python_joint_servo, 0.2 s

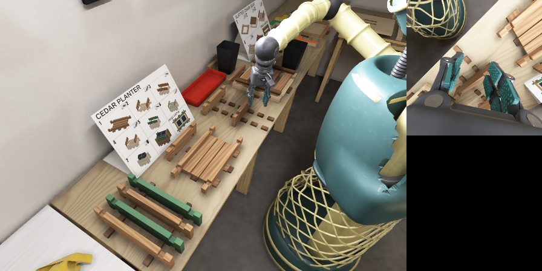R joints 115 -15 98 106 113 85 -40, 297 374 184, 0 0 -100, 32 95 0, 51. Torso joints 530. Camera -465 882 854, 67 -23 -71, -32 -95 0
arm.servo_j([1.998, -0.260, 1.703, 1.845, 1.978, 1.476, -0.705])
arm.gripper.move(0.051)
torso.move(0.530)

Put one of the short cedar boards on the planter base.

arm.servo_j([1.990, -0.226, 1.649, 1.830, 1.967, 1.449, -0.603])
arm.gripper.move(0.047)
